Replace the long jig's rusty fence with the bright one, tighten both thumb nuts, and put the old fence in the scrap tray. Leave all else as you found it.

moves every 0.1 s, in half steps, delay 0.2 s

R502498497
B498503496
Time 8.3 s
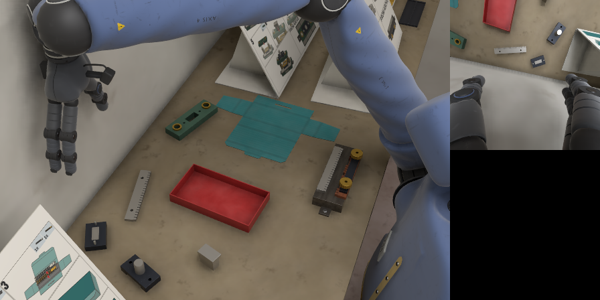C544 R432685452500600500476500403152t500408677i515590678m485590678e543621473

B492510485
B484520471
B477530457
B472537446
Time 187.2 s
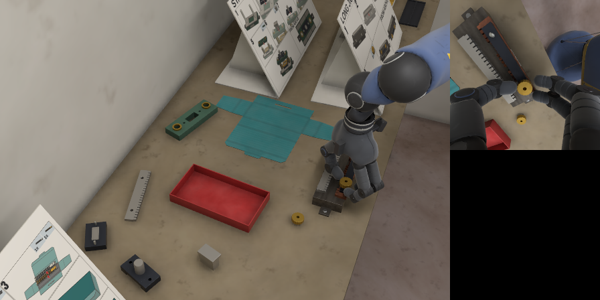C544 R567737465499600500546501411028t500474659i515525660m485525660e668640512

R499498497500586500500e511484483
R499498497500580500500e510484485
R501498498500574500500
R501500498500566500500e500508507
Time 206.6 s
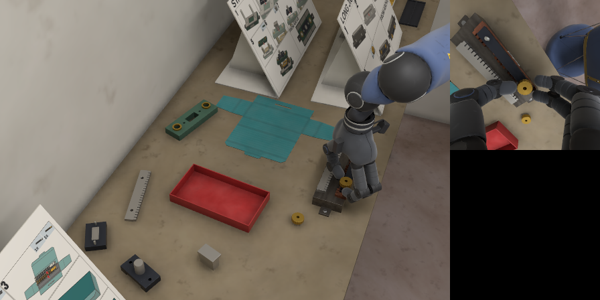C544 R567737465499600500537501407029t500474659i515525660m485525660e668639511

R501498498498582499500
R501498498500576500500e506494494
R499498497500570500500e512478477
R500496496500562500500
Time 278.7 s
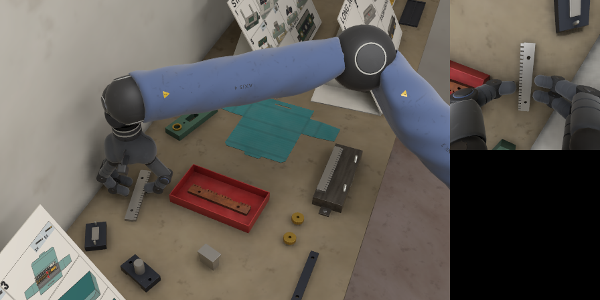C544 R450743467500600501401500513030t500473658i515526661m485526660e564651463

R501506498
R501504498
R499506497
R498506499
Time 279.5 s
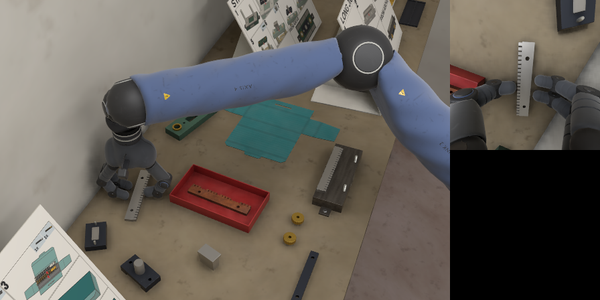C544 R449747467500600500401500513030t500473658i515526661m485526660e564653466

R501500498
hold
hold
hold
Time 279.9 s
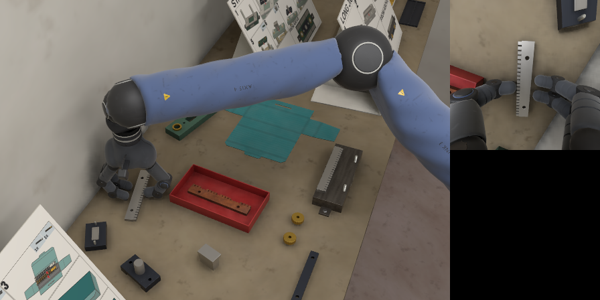C544 R449747467500600500401500513030t500473658i515526661m485526660e563653466

Rt500507500i500494499m500495499
hold
Rm500495500
Rt500498500i500495500m500495500
Ri500500501m500495500
Rt500501498i500498499m500498499
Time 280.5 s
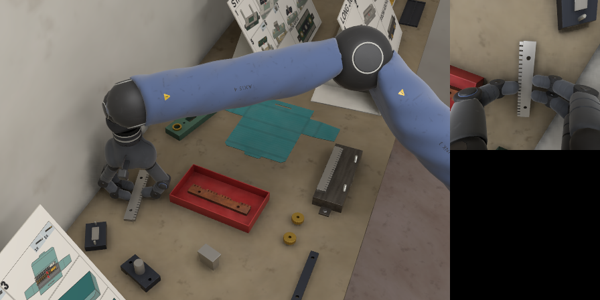C544 R449747467500600500401500513020t500478659i515521660m485521660e563653466

hold
Rt500504499i500497499m500499499
Rm500498499
hold
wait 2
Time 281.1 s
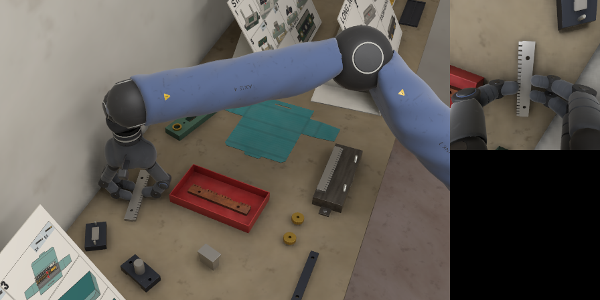C544 R449747467500600500401500513019t500477658i515519660m485519659e563653466

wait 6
R501496498
R501494498
R501490498
R501484498t500504498i500497498m500497499
R502482497t500505498i500496498
R502486497m500497500
R501490498t500503499i500497500m500497500
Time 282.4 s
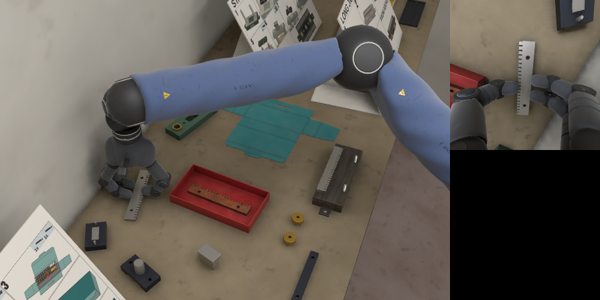C544 R449745467500600500401500513016t500479658i515518660m485518659e564652465

R500492500t500502502i500497502m500497502
Rt500502502m500497501
Rt500503502i500497501m500496501
Rt500504500i500495500m500495500
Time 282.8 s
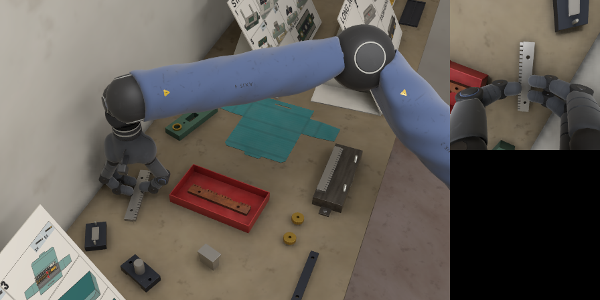C544 R449743467500600500401500513008t500483657i515514659m485515659e564651464

Rt500504500i500495500m500495500
Rt500498500i500502500m500502500
Rt500489500i500513500m500513500
R501500498t500486501i500516500m500516500
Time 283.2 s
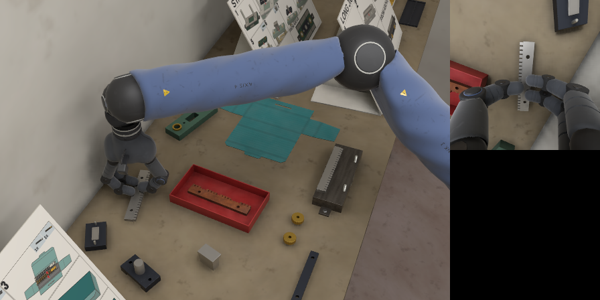C544 R449743467500600500401500513000t500487658i515510660m485510660e564651464

R499502497t500489500
R499502497t500495500
R501502498
R501504498
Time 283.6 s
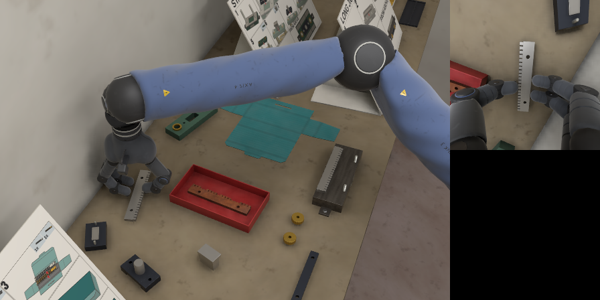C544 R449744467500600500401500513025t500475659i515523660m485523660e564652465

R501504498
R499502497
hold
hold
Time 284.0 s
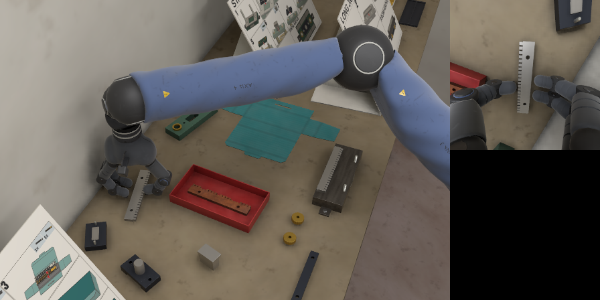C544 R449745467500600500401500513029t500473659i515525660m485525660e564652465

hold
R501498498
R502500497
R502502497
R501502498
R501504498
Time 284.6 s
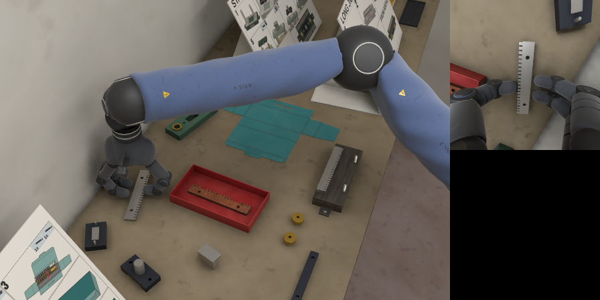C544 R449745467500600500401500513029t500473659i515525660m485525660e564652465

hold
R499502497
R499502497
hold
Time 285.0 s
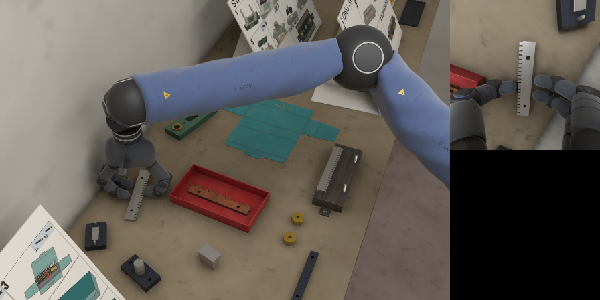C544 R449746467500600500401500513029t500473659i515525660m485525660e564653466

hold
Rt500503500i500498500m500498500
Rt500506500i500495500m500495500
hold
Rt500504500i500495500m500495500
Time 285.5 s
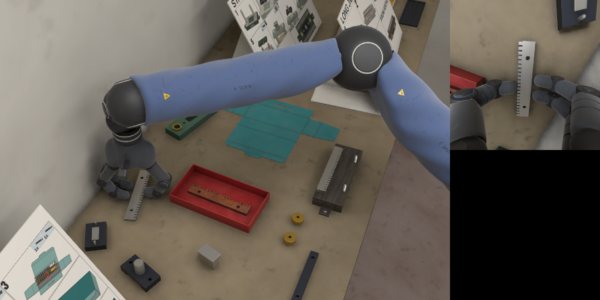C544 R449747467500600500401500513028t500474659i515525660m485525660e563653466

Rt500498500i500495500m500495500
Rt500498500i500499500m500499500
Rt500501498i500498499m500498499
Rt500504499i500498499m500498499
Rt500504499
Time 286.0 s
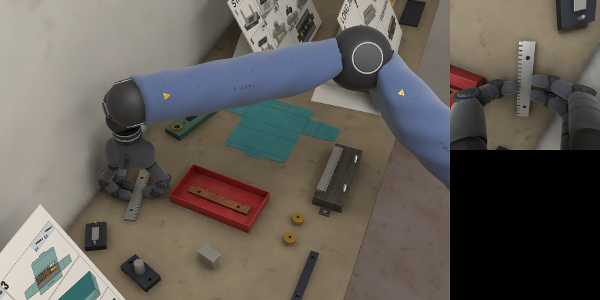C544 R449747467500600500401500513019t500477659i515519660m485519660e563653466

hold
Ri500497499m500497499
Rt500504498
Rt500505498i500496499m500496499
hold
Rt500506497i500495498m500495498
hold
hold
Rt500507496i500494497m500494497
hold
Rt500508496i500493497m500493497
hold
Rt500509495
hold
Rt500510494i500492496m500492496
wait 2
Rt500512494i500491496m500491496
hold
Rt500513493i500490495m500490495
hold
R502496497
R502494497t500514492i500489494m500489494
hold
R499492497
R499490497
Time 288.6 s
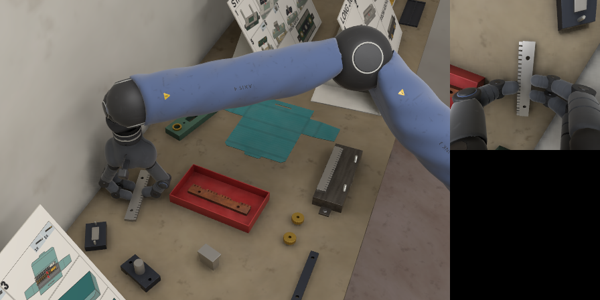C544 R449747467500600500401500513018t500478659i515519660m485519660e563653466

R501490498
R503490499t500515491i500488494m500488494
R501490498
R501490498
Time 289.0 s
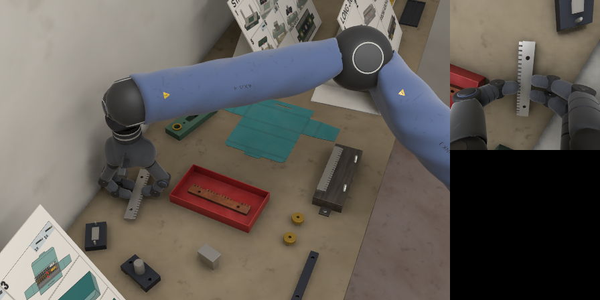C544 R449746467500600500401500513018t500478659i515519660m485519660e563653466

R501492498
hold
hold
R501486498500496500500
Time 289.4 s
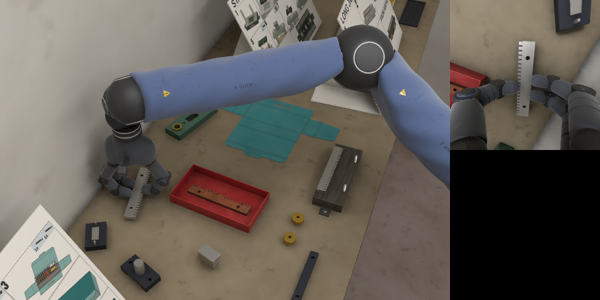C544 R449744467500600500401500513018t500478659i515519660m485519660e564652465

R502474497500494500500
R502466497500490500500
R502464497501486498500
R501462498501482498500
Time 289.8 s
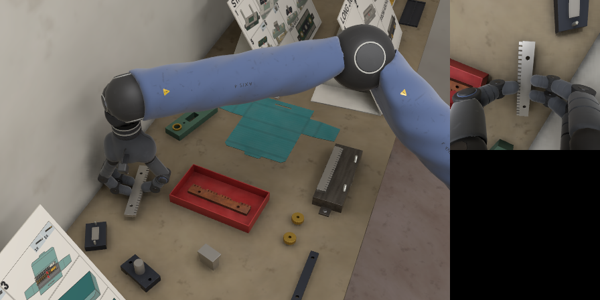C544 R450742467500600500401500510018t500478659i515519660m485519660e564651464

R504460498500478500500
R510460499500476500500
R521462501500472500500e520472484
R533470500500468500500e533466500
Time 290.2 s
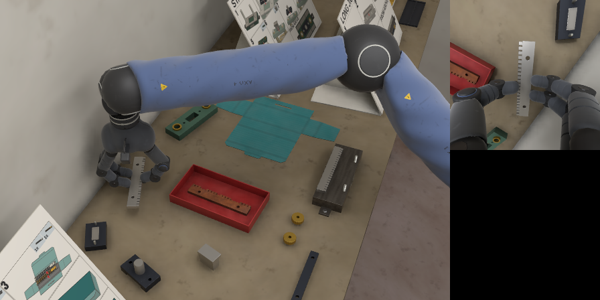C544 R450734467500600500400500497018t500478659i515519660m485519660e565647458

R544480502500466500500e542468515
R550490503500464500500
R554494504500462500500
R557494503500462500500
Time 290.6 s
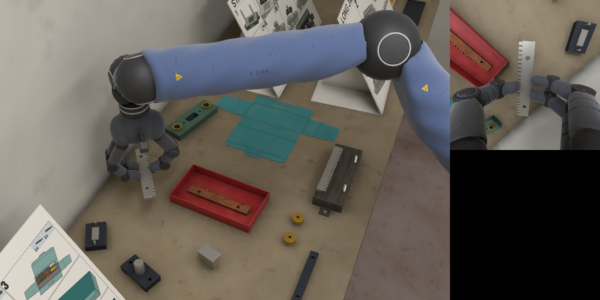C544 R457728467500600500404500473018t500478659i515519660m485519660e572639458

R558494502500464500500
R560496503500464500500
R562496504500464500500
R564496503499464497500e554474516
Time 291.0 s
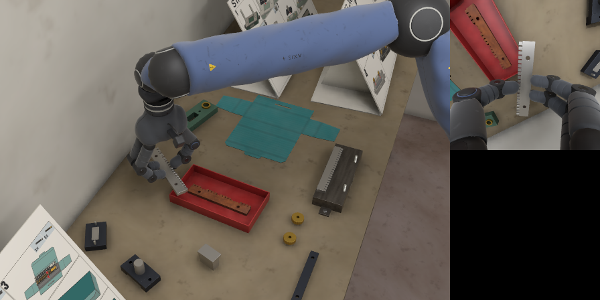C544 R469728468499600500416500446018t500478659i515519660m485519660e585632465

R564496503499464497500e555474511
R565496501500464500500e554480523
R565496501500464500500e553492539
R564498503500462500500e551494535
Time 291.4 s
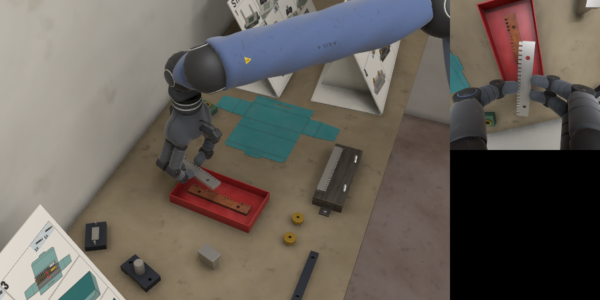C544 R483728469500600500434500425018t500478659i515519660m485519660e599626469

R563498505501464498500e550498534
R567494503499464497500e549500538
R568494505499464497500e554498534
R568496505501464498500e553504539
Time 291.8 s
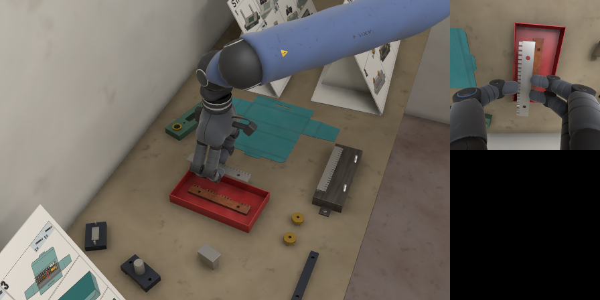C544 R498728470499600501458500409018t500478659i515519660m485519660e613624477

R566496504501464498500t500516490i500489495m500489495e552506538
R565496506499464497500e554504534
R566496504499464497500e552510541
R567496503501464498500e554508534
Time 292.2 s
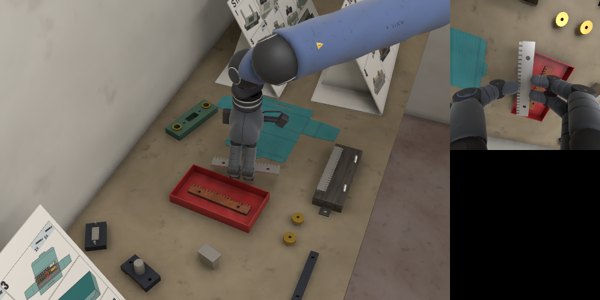C544 R513728472499600501485500401018t500478659i515519660m485519660e626624485

R567496503501462498500e558500518
R565494501499462497500e558502518
R564496503499464497500e551516535
R561496505500464500500e552516533
